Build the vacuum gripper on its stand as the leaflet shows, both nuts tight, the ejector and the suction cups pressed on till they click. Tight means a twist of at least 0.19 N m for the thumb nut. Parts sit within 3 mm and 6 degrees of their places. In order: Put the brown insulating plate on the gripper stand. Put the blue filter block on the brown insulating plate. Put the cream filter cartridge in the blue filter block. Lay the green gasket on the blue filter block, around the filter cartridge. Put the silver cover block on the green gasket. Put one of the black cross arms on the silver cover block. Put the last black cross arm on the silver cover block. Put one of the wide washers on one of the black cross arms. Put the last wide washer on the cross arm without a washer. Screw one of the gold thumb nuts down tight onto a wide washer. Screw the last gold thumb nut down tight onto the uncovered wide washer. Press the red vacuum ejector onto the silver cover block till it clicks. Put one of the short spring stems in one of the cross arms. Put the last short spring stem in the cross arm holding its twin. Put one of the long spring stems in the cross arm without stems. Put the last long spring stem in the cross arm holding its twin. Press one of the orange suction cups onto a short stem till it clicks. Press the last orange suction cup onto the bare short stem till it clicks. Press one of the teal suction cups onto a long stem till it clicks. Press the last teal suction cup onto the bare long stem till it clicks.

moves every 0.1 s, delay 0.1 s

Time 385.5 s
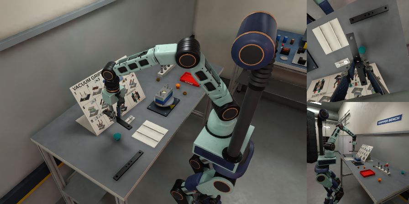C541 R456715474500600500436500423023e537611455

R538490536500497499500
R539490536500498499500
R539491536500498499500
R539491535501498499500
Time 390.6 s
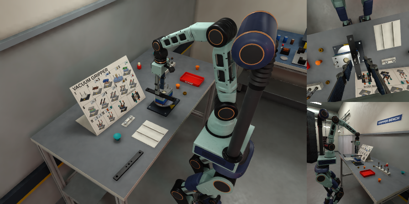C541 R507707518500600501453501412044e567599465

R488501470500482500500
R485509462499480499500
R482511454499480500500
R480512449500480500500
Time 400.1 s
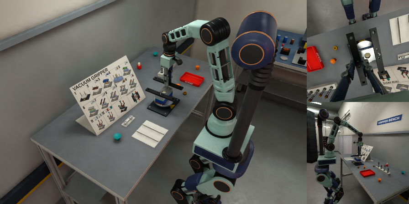C541 R521711541501600501446501416023e560602473

R501503500
R500503500
R500502500
R500503499
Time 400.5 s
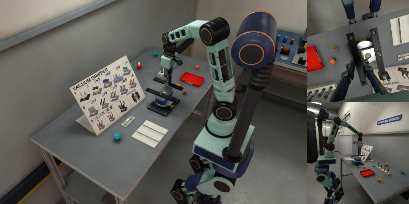C541 R521712541501600501447501415023e559602473

R500505499
hold
hold
hold
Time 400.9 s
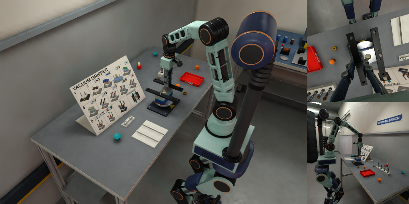C541 R521714541501600501447501415023e559602473

R500503500
R500507500
R499509500
R499508500
R500507500
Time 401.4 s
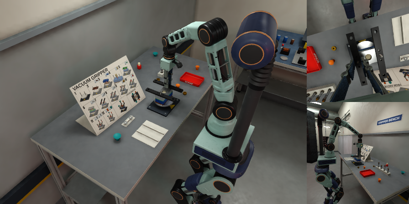C541 R521717541501600501447501415023e557603474

R500507500
hold
hold
hold
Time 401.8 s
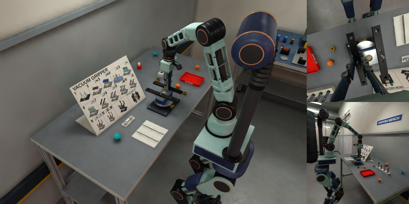C541 R521719541501600501447501415023e556603475

R501500499500500500517
hold
hold
hold
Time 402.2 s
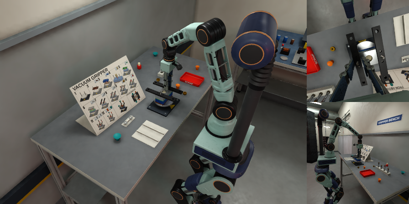C541 R521719541501600501447501415041e556603474

hold
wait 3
R499487500500498500500
R497474499500496500496
R491471493500494500500
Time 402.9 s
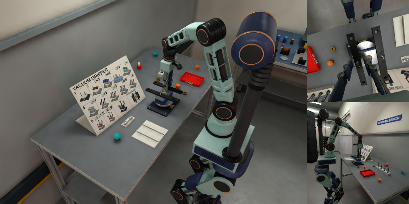C541 R521715541501600501449501414040e559602473

R483475486500491500500
R479486483500484500500
R478497483500476500500
R471507478499473500500
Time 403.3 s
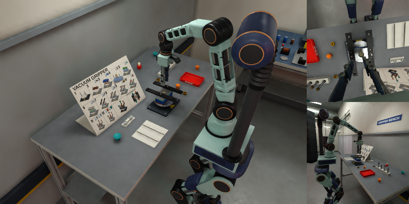C541 R514706535500600502466502406036e562601470

R464511472499474500500
R459513468500474500500
R459512468500473500500
R459512468500473500500
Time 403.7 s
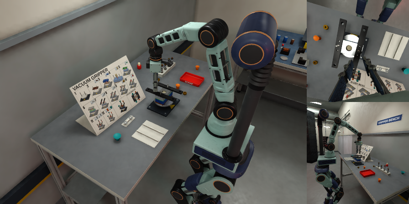C541 R498711523501600501507501400036e555603469

R459511469500474501500e479508494
R458512467500473501500
R459513467500473501500
R461513469499473501500
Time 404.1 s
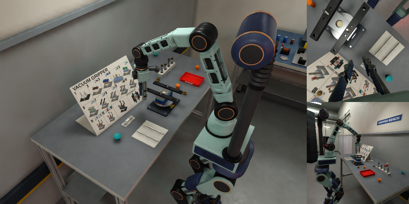C541 R480716509500600502546501411036e545607467

R465512473499474500500
R471513478500476500500
R476517483500479501500
R484526488500485501500
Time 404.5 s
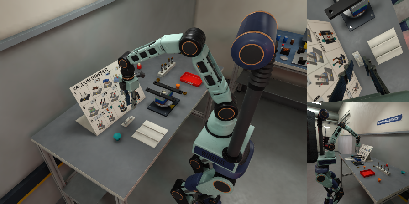C541 R465722498501600501576500435036e535612467

R489533491500490501500
R494529495500495501500
R498521499500498501500
R500510501
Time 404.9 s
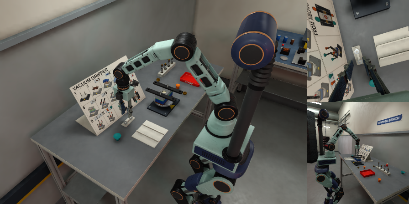C541 R461735495500600501584501446036e529617469

hold
R501500500
hold
R499501498
